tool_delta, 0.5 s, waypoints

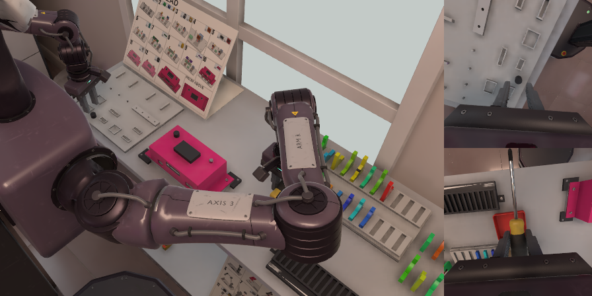R 144 885 593, 1 100 0, -73 0 68, 30. L -416 977 975, 0 100 -1, -44 -1 -90, 32. Base. Camera 1038, 0 77 63, 100 0 0

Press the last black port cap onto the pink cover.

R500499500500500500470 L499499516500499500500 B500500500
